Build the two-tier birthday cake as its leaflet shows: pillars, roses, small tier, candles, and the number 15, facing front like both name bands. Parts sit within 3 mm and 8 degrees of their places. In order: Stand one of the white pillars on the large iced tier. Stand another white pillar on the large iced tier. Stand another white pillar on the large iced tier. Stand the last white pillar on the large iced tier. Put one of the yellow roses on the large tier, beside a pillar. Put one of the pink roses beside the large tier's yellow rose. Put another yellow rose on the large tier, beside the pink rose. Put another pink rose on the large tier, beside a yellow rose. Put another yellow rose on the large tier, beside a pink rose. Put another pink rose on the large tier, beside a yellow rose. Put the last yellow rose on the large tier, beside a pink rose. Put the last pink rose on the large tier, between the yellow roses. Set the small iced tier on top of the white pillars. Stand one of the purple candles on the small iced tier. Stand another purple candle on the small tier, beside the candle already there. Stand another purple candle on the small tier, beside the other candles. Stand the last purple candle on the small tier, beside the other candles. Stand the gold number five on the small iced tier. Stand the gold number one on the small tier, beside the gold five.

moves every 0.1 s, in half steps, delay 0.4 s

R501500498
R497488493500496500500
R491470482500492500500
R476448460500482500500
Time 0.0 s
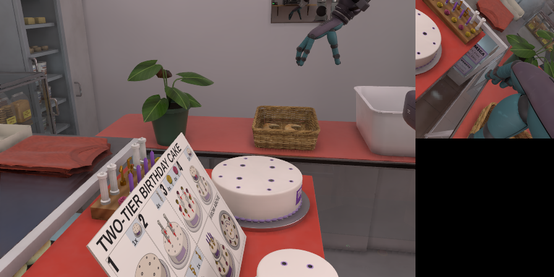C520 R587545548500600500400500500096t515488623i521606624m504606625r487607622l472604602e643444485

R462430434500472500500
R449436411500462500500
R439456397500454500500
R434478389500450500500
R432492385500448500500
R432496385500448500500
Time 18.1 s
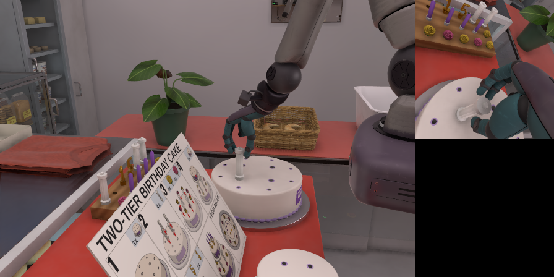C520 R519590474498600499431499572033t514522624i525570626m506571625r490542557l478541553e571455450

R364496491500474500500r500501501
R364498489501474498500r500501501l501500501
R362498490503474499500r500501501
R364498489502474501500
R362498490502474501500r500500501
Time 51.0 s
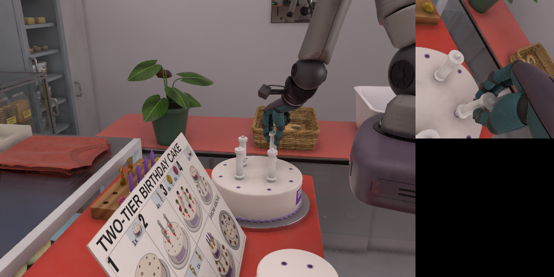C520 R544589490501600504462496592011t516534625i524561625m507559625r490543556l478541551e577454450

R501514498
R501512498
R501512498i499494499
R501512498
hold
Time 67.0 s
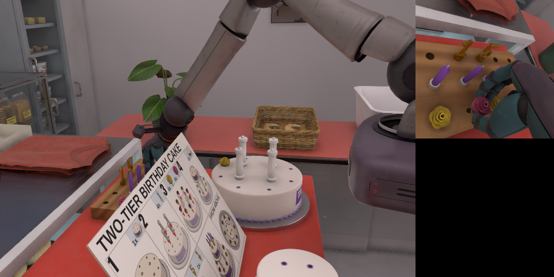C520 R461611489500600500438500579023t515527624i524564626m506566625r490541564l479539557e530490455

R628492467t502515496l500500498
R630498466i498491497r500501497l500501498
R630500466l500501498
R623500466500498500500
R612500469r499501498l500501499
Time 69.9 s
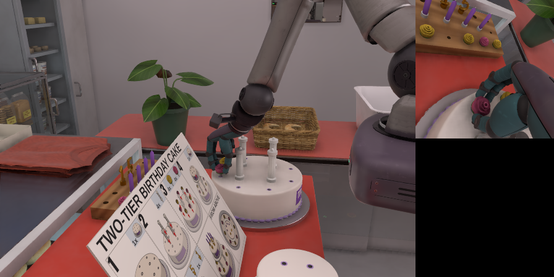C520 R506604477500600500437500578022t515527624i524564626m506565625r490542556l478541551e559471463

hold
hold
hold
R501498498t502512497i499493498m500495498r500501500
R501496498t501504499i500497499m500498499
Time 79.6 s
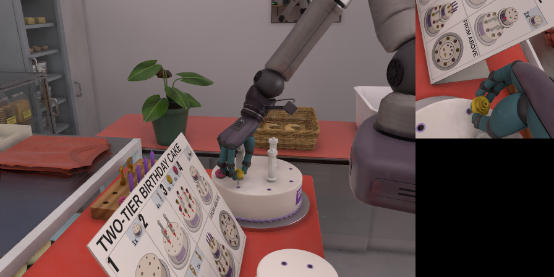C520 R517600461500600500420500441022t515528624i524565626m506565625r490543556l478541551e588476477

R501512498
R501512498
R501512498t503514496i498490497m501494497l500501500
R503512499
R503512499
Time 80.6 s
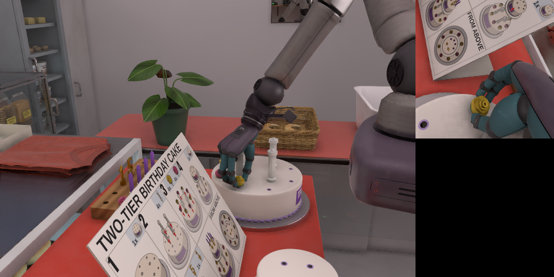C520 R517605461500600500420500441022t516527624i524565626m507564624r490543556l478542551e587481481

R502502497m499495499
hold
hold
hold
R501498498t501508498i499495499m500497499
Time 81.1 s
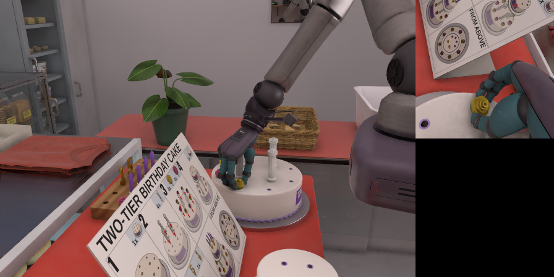C520 R517607461500600500420500441022t516527624i524565625m507564624r490543556l478542551e587483482

R501496498t500501500i500499500m500499500
R501494498t500498500i500502500m500502500
R501490498t500496500i500504500m500504500
R501470498t500493500i500509500m500509500r500499502l500499501e501472481
R496452499r500500504l501498503e500458471
R471452500500504500500t500497500r500499503l501498506e483460472
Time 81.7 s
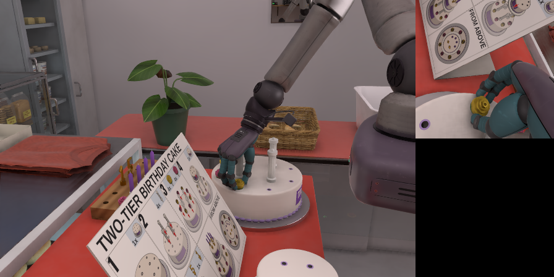C520 R517607461500600500420500441023t516526624i524565626m506564625r490543556l478542551e587483482

R443464503500508500500r500498506l500500504e461478479
R408480504500510500500m501501500r500499504l500500502e434496487
R386490506500514500500i500499500r500501503l500500502e416508490
R371496506500514500500t499500500r500500502e404516489
R366498507502516501500r500500502e398518483
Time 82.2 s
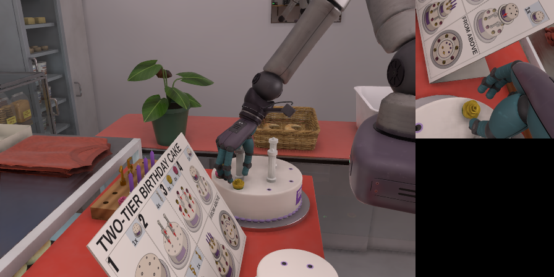C520 R515600461500600500419500441040t516519625i524574626m506574625r490542560l478540555e587478478

R364498506501516503500l501500501e397520477
R362498505501516503500r500500501e398522473
R361498506501516503500r500499501l501500501e398526469
R361498506502516501500l500499501e400530462
R363498507502516501500e401534458
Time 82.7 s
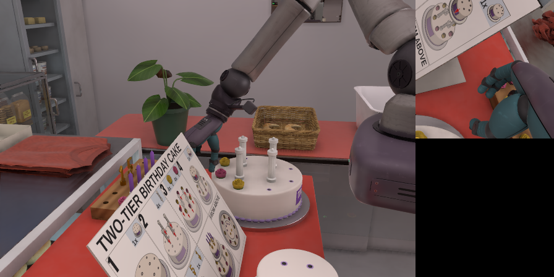C520 R491599463501600500414500449040t515519625i524574626m507574625r490541565l478540558e571478476

R364496506502516501500
R367496505500516500500
R374498505502516501500
R401508504502512501500
R431518502501508503500
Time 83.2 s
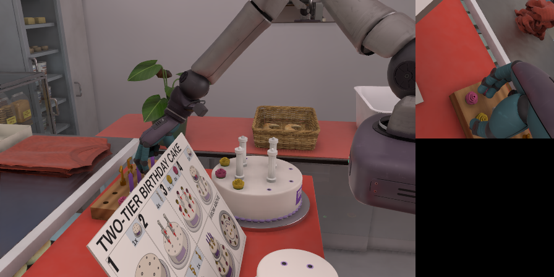C520 R464599465500600500409500459040t515519625i524574626m507574625r490540566l478539559e550484469

R466518501
hold
R497504501
hold
hold
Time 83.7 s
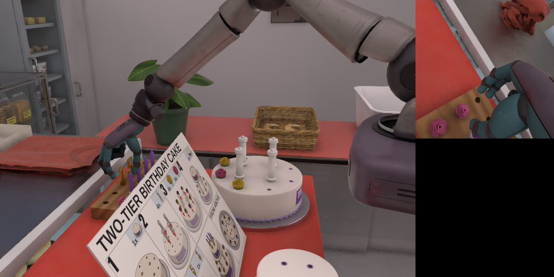C520 R442601466500600500406500467040t515519625i524574626m507574625r490540566l478539559e534492461

hold
hold
hold
R503498502
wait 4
R504526498501502498500
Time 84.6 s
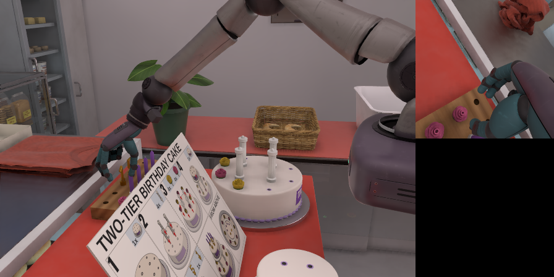C520 R441602466500600500405499467040t515519625i524574626m507574625r490540566l478539559e533494461

R504554498
R505578496
R504586498
R503574499
R503560499
R503540499
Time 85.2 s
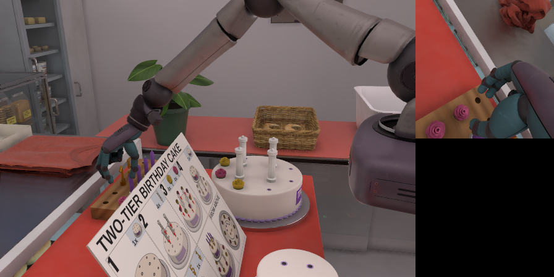C520 R441605466500600500405500468040t515519625i524574626m507574625r490540566l478539559e532496461

R503524499
R503512499
hold
hold
Rt500506500i500493500m500495500
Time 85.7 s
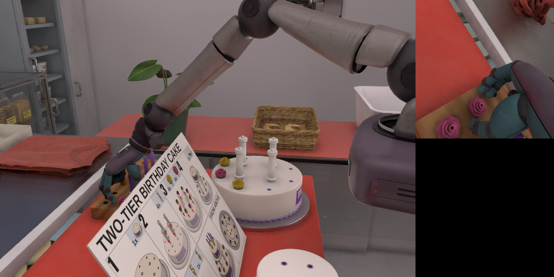C520 R441618466501600500405500468040t515519625i524574626m507574625r490540566l478539559e529507464

hold
Rt500505500i500493500m500495500
Rt500505500i500493500m500495500
Rt500505500i500493500m500495500
Rt500500499i500498499m500495500
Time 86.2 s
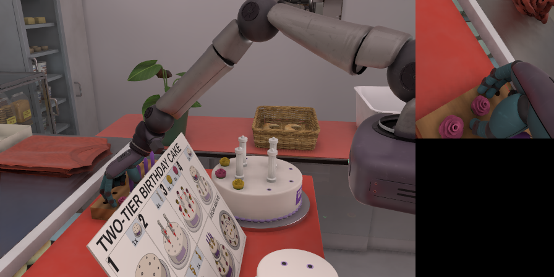C520 R441621466500600500405500468039t515520625i524573626m507574625r490540566l478539559e529508464

R503496499t501500499m500498500
R503484499t501509498i499494498l501500500
R503464499t502515497i499491498m499497498r500500497l501501498
R503432499t502518496i498489498m499494498
R507402500m499493497r500500497l501500497
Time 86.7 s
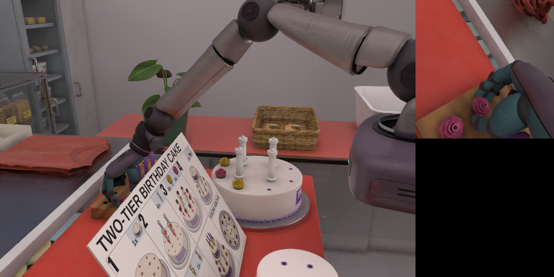C520 R441621466500600500405500468025t514525625i524564626m507566625r490540566l478539559e529508464

R527384499500498500500t502516496i498489497r500500497l501500498
R553378497500496500500l500500498e550390485
R582386492500494500500m500494498r500500497l500500498
R603402489500494500500
R623432488498492499500r500501497l500501498
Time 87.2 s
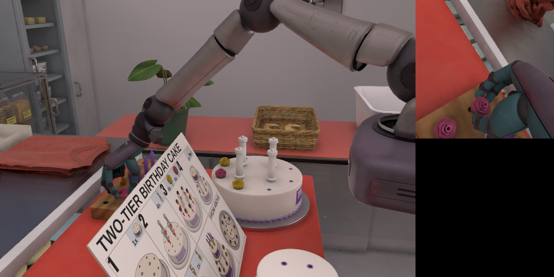C520 R442612466500600500405500468023t514527624i524564626m506565625r490540563l479540557e531501463

R633460488498492499500
R640482488498492499500r500501498l500501498
R643492487498492499500
R644496485498490499500r500501498l500501498
R644498485500490500500
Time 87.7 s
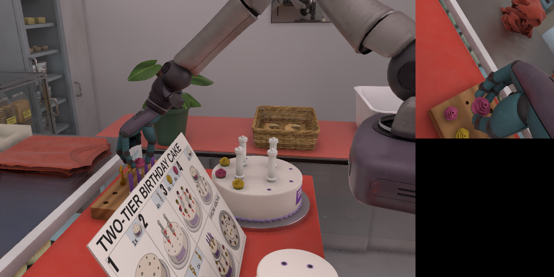C520 R457591464500600501406500465023t514527624i525563626m506565625r490540559l479540554e545480462

R641498486500490500500
R641500486500490500500r499502499
R641498486498492499500
R643500484498492499500e603478496
R643504484498492499500
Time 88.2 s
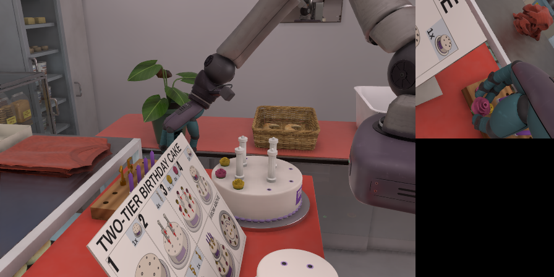C520 R484589462500600500409500460023t514527624i525563626m506565625r490541556l478542551e566471468

R641512486499490497500
R634532486
R623552488500492500500
R594554488500494500500
R562544490
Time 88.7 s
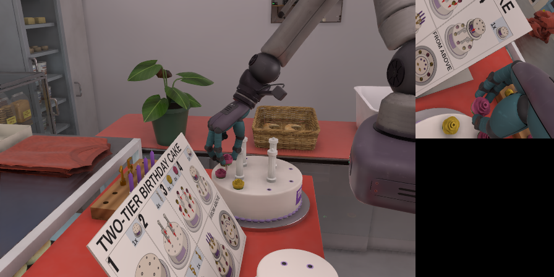C520 R513589459500600500411500454022t514527624i525563626m506565625r489543555l478542551e588467470

R533526493
hold
hold
hold
hold
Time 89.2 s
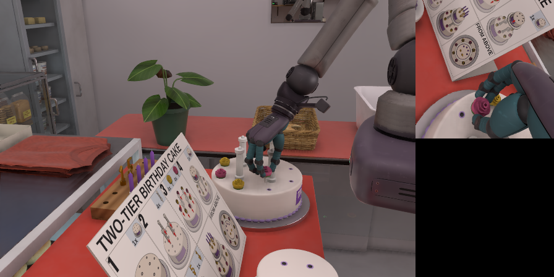C520 R535597457500600500413500450022t514527624i525563626m506565625r489543555l478542551e605472473

hold
hold
hold
R498500499
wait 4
R502502497
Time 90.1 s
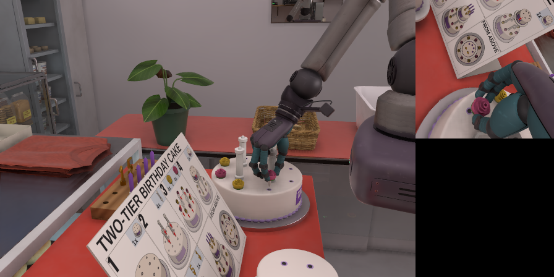C520 R536599457500600500414500450022t514527624i525563626m506565625r489543555l478542551e605473474

R504506498
R505510496
R504512498
R502512497
R501514498
R501514498
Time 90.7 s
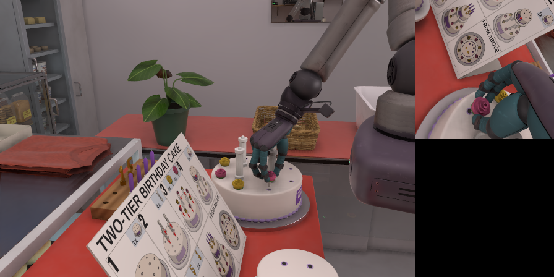C520 R536600457500600500414500450022t514527624i525563626m506565625r489543555l478542551e605473474

R501512498
R501512498
R501512498
R500514500t504516496i497489496
R500514500
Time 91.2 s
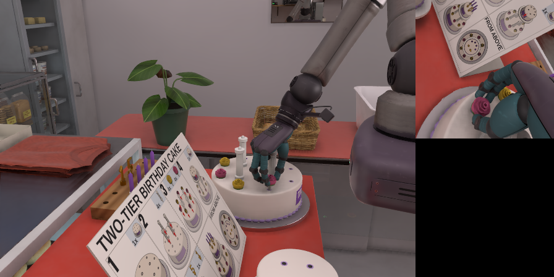C520 R537603457500600500414500450022t514527624i525563626m506565625r489543555l478542551e606476476

R501514498
R501512498
R501512498
hold
hold
